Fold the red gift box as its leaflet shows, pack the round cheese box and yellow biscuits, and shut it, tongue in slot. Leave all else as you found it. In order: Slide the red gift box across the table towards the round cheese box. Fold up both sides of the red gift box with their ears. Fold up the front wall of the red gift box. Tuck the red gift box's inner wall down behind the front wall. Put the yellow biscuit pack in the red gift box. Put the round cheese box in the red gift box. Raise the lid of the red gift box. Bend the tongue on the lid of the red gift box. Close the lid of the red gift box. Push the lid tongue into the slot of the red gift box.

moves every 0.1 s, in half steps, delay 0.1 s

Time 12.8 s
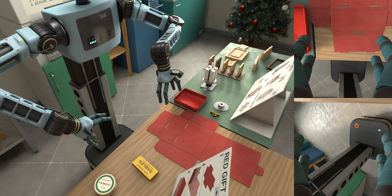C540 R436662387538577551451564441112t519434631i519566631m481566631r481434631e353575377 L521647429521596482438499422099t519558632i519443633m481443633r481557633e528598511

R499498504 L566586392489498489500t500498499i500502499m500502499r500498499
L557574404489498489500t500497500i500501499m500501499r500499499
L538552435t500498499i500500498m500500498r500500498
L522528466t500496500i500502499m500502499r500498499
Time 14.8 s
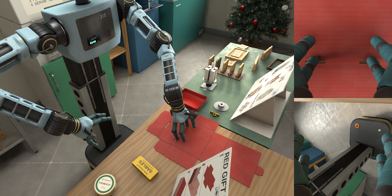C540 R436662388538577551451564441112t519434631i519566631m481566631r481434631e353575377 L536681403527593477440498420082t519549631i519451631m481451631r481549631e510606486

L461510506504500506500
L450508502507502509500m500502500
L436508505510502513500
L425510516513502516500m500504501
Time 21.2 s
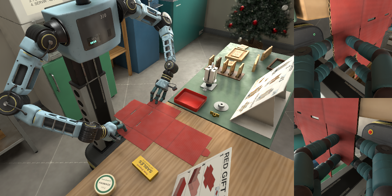C540 R455688407544568559457574448011t519487631i519515631m481514631r481489631e362617391 L502687466454565440458424450009t519512631i519486632m481488632r481511631e516606559

R500484504487500510500t500511496i500483493m500482493r500513493 L494484498513500490500t500489496i500515495m500514494r500490495
R504470512474500522500t500511495i500484493r500515492 L490468494528502479500t500487495i500519492m500519491r500486492
R510458519462500532500t500511495i500489495m500487494r500513494 L485456488540502468500i500516493m500517492
R518452526452500539500 L481450478548500461500
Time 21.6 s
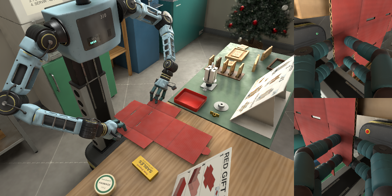C540 R455686408541573555454569444002t519490630i519509629m481509630r481492630e362615390 L501686466456571444455429446002t519509631i519491630m481490630r481508630e517604558

R527452530447500542500t500508497i500489495m500487494r500511495 L478452468550498455500m500514494
R534458535445502543500i500487494 L473460459550498453500i500515493
R537466538445502541500 L470468456550498453500
R540476541451502537500t500504498i500485493m500486493 L467478453545498457500t500495498i500516493r500487494
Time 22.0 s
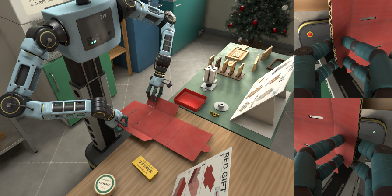C540 R458678412522591534442540429000t519495628i519511630m481509630r481494629e370617387 L498678463472590466443457431000t519505629i519490631m481492630r481507629e522603550

R538484545457500533500 L465486452541500462500
R538494545466500526500t500503499m500488494 L464498454531500471500
R533504543476500518500 L467506459523500479500
R524504531i500487494m500490495r500512494 L475508471t500494497m500509496
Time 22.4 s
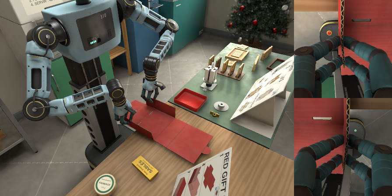C540 R463675418504599511436511424000t519495629i519510630m481507629r481493629e387625390 L494676456492599488438486423000t519505630i519491630m481494629r481508630e523610531

R512502518494504504500i500487495 L486504486506496496500
R498494499503518499500m500491496 L500498504499482504500i500514494r500484492
R487490489508532495500t500505497r500513493e466502504 L510490519495468509500
R486490486512550496500 L512490518494450510500
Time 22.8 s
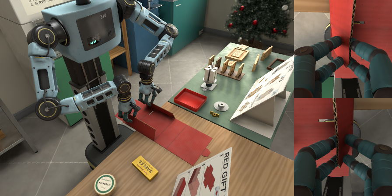C540 R466675421501600505433504426000t519494629i519509629m481507629r481492630e394627393 L491676452498600493440493421000t519506630i519491630m481494629r481509631e522612524

R493492491511566498500 L509492510496434511500
R507494498509590504500i500489495r500512494 L502496494500408511500
R521496502510614508500t500506497e515516523 L502496479505386510500
R529496503509628510500e529510513 L501496470509372510500
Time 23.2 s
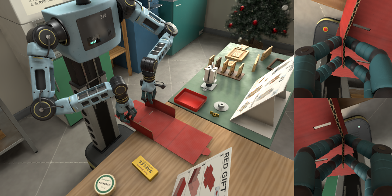C540 R464674419504599510413509452000t519493629i519508629m481508629r481493629e389629395 L493675455495599489469488406000t519506630i519492630m481493630r481507630e521613529

R534496500509634510500e535502503 L505496465511366511500
R536496495508638512500m500489495r500510495e537500499 L511496466511362511500t500492496i500512494m500512494r500488493
R534498490508638512500e533500502 L515496467509362510500
R529498486506628511500e529496496 L518498475507374509500
